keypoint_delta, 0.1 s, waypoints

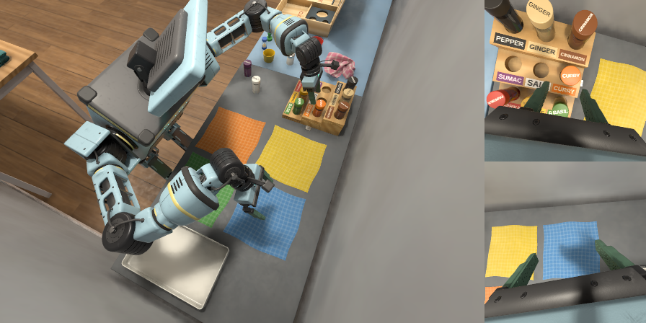R 41 704 223, 48 87 -12, -25 0 -97, 110. L 277 778 693, 32 94 -15, -42 0 -91, 60. Base. Camera 927, -4 89 45, 100 4 0

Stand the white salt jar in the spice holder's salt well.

R500499500499501501498501501 L444502547482499495504500482 B501499500
